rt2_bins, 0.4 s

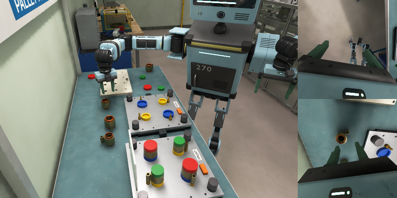R 490 -506 1001, 0 0 -100, -82 58 0, 47. L 373 294 1127, 0 0 -100, 0 -100 0, 110. Base. Camera 1280 128 1589, -76 -36 -55, -43 90 0

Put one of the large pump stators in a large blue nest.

0 128 128 128 128 128 128 145 128 128 128 128 128 128 0 143 128 139
